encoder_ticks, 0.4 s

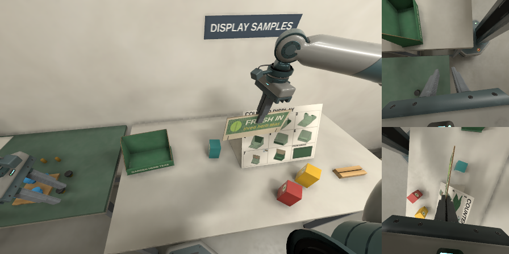R joints 109 65 -98 119 102 -95 -35, 493 -362 310, -2 -1 -100, 100 -1 -2, 2. L joints 76 86 -82 129 96 -75 -46, 405 391 182, 1 -26 -97, -100 -4 0, 40. Torso joints 805. Base. Head -11 45. Camera 134 -16 683, 70 -14 -70, -20 -98 0
3291,2785,937,3402,3211,962,1647,2,2912,3024,1114,3516,3141,1193,1522,40,805,0,0,2048,1918,2556

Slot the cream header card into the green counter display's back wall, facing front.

3274,2623,943,3372,3223,1010,1766,3,2913,3025,1114,3517,3142,1193,1522,40,805,0,0,2048,1919,2556
